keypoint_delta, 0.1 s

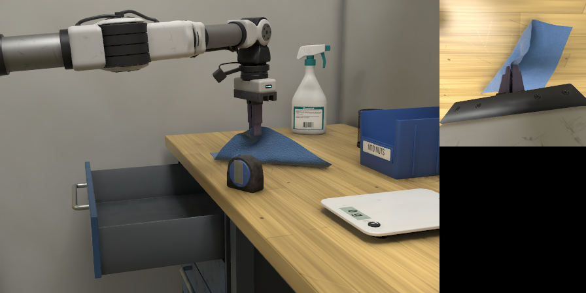R 80 210 1182, 2 100 2, -49 -1 87, 2. Camera 476, 0 21 98, 100 2 0

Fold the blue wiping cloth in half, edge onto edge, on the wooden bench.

R493498523505500519505499508
